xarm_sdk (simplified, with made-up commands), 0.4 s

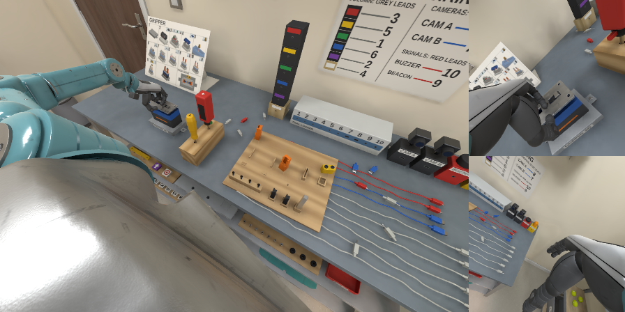R 369 -449 405, 0 0 -100, 100 0 0, 96, tips 15 -12 123, 21 106 124, 4 106 125. L 312 708 102, 1 1 -100, -98 -22 -1, 8, tips 18 -31 107, 18 -63 108, 6 -45 63. Base. Head 45 52. Camera 98 53 569, 43 43 -79, 71 -71 0
right.set_servo_cartesian([368.9, -448.7, 404.9, -180.0, 0.0, 90.0])
right.set_gripper_position(850)
right.move_thumb(15.0, -12.0, 123.1)
right.move_index(21.2, 105.6, 124.2)
right.move_middle(4.0, 106.3, 125.3)
left.set_servo_cartesian([311.8, 708.5, 102.0, -179.4, 0.6, -77.2])
left.set_gripper_position(74)
left.move_thumb(17.8, -30.6, 106.6)
left.move_index(17.7, -62.7, 107.9)
left.move_middle(6.5, -45.3, 63.0)
base.move(0.0, 0.0, 0.0)
head.move(45.0, 52.2)

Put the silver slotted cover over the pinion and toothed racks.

right.set_servo_cartesian([369.2, -448.5, 404.9, -180.0, 0.0, 90.0])
left.set_servo_cartesian([311.8, 708.6, 101.4, -179.5, 0.6, -77.2])
left.set_gripper_position(128)
left.move_thumb(17.2, -25.4, 106.5)
left.move_index(17.3, -68.0, 107.6)
left.move_middle(6.5, -44.9, 64.0)
